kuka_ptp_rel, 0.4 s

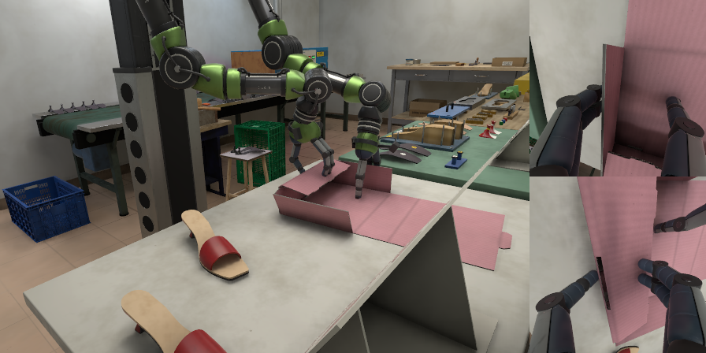R joints -33 14 73 13 -106 34, 468 34 876, 29 0 -96, 96 1 29, 54, tips 0 -35 145, 12 36 147, -12 36 146. L joints -6 22 53 27 -74 88, 580 157 833, 1 24 -97, 0 -97 -24, 74, tips 0 78 144, 12 -13 147, -12 -13 146. Torso joints 779. Base. Camera 924 -817 1213, -56 76 -34, 81 58 -4

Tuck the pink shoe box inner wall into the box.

R: PTP_REL {A1 0.75, A2 1.78, A3 -4.22, A4 1.06, A5 0.47, A6 -1.08}
R: GRIP(42.5)
R: SET_thumb({thumb_x 0.0, thumb_y -4.5, thumb_z 1.4})
R: SET_index({index_x 0.0, index_y 4.0, index_z 1.5})
R: SET_middle({middle_x 0.0, middle_y 3.5, middle_z 1.2})
L: PTP_REL {A1 0.06, A2 0.44, A3 -0.84, A4 0.21, A5 0.11, A6 -0.48}
L: GRIP(71.4)
